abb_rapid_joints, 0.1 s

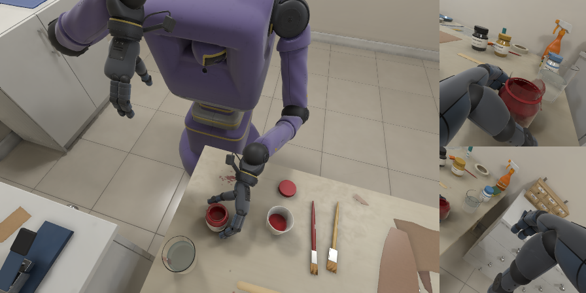R joints 102 11 -58 102 54 -116 72, 538 -26 297, 0 0 -100, 100 0 0, 83, tips 17 -11 104, 26 92 107, 7 92 107. L joints 31 21 -19 101 6 -47 90, 667 208 34, 56 -63 -53, -75 -66 -2, 83, tips 17 9 104, 26 -90 107, 7 -90 107. Torso joints 205. Camera 841 268 649, -54 -17 -83, -31 95 0
T_ROB_R: MoveAbsJ [102.0,10.9,-58.3,102.0,54.2,-115.7,71.8], vmax, fine, tool0;
T_ROB_R: g_MoveTo 82.6;
T_ROB_R: Set_thumb [16.7,-10.7,104.2];
T_ROB_R: Set_index [26.3,91.7,106.6];
T_ROB_R: Set_middle [7.2,91.7,106.6];
T_ROB_L: MoveAbsJ [30.7,21.0,-19.2,100.7,6.1,-46.8,89.5], vmax, fine, tool0;
T_ROB_L: g_MoveTo 82.6;
T_ROB_L: Set_thumb [17.1,9.4,104.3];
T_ROB_L: Set_index [26.3,-90.2,106.9];
T_ROB_L: Set_middle [7.2,-90.2,106.9];
Set_torso [205.2];

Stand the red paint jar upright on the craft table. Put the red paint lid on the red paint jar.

T_ROB_R: MoveAbsJ [101.7,12.3,-60.1,102.3,54.8,-111.2,74.8], vmax, fine, tool0;
T_ROB_L: MoveAbsJ [30.0,23.4,-18.1,104.8,8.3,-49.5,89.5], vmax, fine, tool0;
T_ROB_L: Set_thumb [17.0,9.4,104.2];
